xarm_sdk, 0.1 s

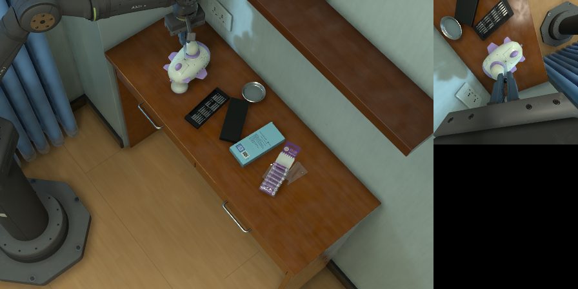R 369 -599 230, 0 0 -100, -56 83 0, 7. Camera -712 -754 1701, 45 1 -89, 11 -99 4
arm.set_servo_cartesian([369.1, -599.4, 230.5, 179.7, 0.0, -146.3])
arm.set_gripper_position(56)

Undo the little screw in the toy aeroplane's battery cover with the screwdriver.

arm.set_servo_cartesian([369.9, -598.8, 230.5, 179.7, 0.0, -171.8])
arm.set_gripper_position(0)
